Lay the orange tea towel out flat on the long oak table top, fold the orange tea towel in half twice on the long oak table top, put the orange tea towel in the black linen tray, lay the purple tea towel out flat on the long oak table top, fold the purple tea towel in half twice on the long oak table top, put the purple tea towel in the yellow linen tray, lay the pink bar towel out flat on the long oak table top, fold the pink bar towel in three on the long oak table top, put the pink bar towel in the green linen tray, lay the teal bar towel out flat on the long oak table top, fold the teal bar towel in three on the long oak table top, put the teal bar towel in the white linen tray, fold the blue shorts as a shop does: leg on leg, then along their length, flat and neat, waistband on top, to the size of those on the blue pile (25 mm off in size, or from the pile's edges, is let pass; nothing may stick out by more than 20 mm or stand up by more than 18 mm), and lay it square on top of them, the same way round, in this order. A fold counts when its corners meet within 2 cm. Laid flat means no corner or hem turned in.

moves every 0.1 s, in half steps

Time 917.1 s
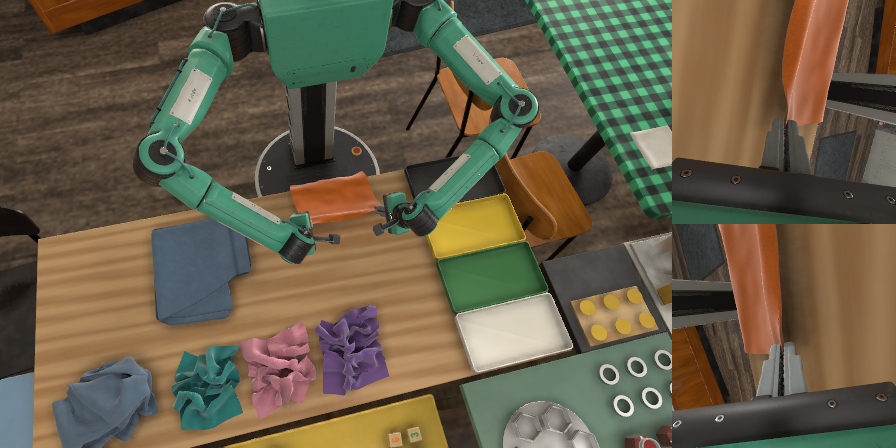C566 R492809381512578562519559422002e411721384 L543809393461577551481440578002e625738432

R513518445502500502500 L513516445502500500500
R513518445502500500500 L513516447502500500500
R513518449502500500500 L513516449502500500500
R512516455502502500500 L510516457502500500500
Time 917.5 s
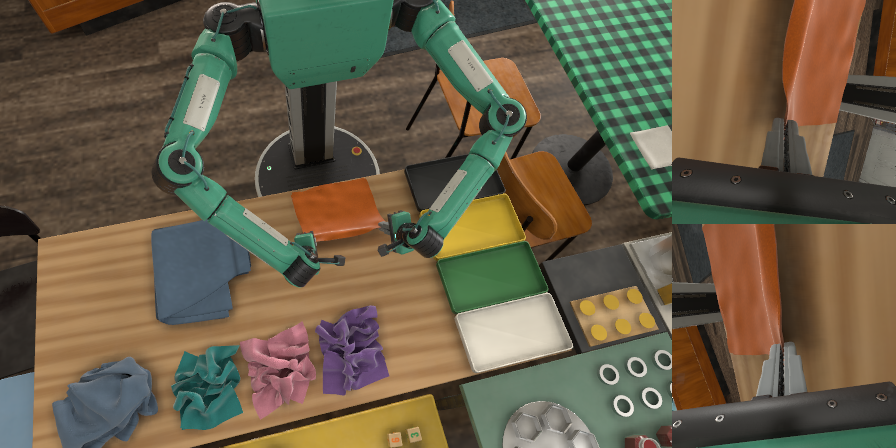C566 R495813369512576564519561423002e419727381 L546813382461576552482438576002e618741427

R512514463502502502500 L510514463502500500500
R510512465504500502500 L511514465502500500500
R510512465 L511514465502500500500
R508512463502500500500 L510516463502500500500
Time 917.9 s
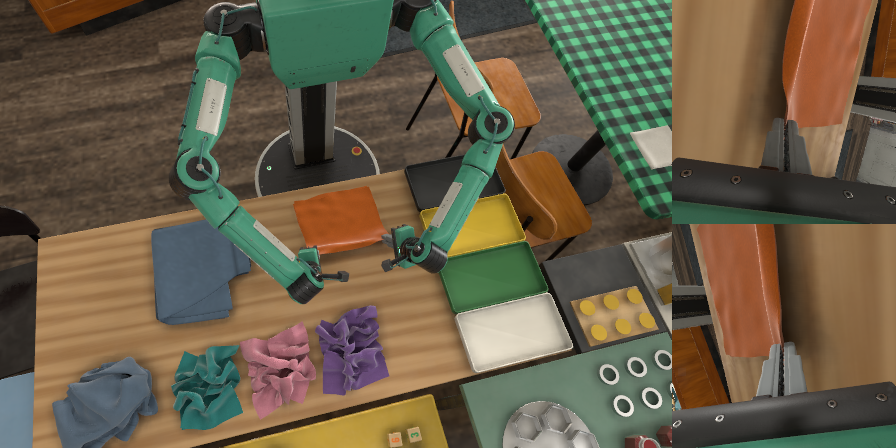C566 R497816361511575565518563425002e428732380 L549816373461574554482436575002e611744424

R508512465502500500500 L510514465502500500500
R507512469 L507514469502500500500
R507512473 L507512473
R506512477 L506512477
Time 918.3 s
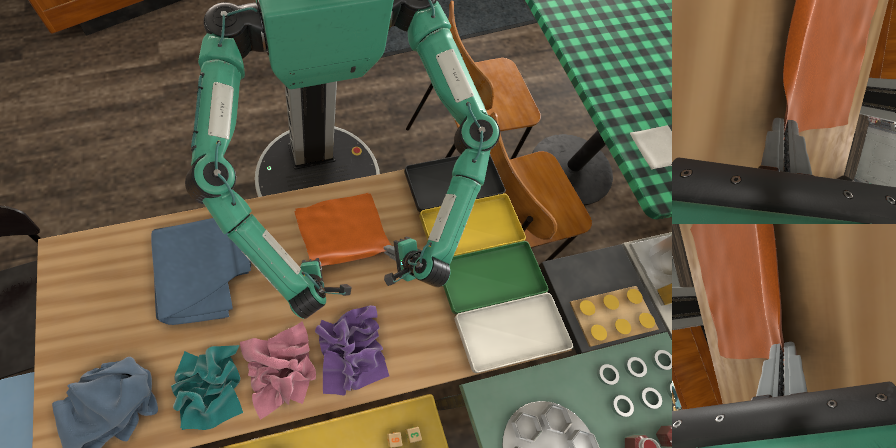C566 R499819353511574566518564425002e436737380 L550819366460573555482435574002e602747420

R506510478 L506510478
R505506488 L503506488
hold
L500498502
